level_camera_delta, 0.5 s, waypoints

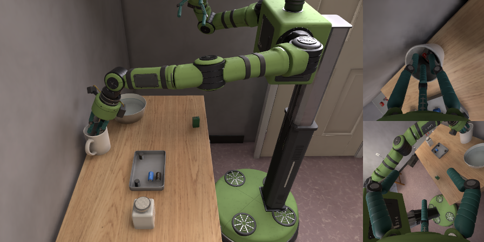R 46 339 1034, -12 45 -88, -98 11 18, 102. L -302 631 717, -46 88 -4, 28 19 94, 25. Camera 715, 0 63 77, 100 0 0

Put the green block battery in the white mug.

R500500500 L512465504
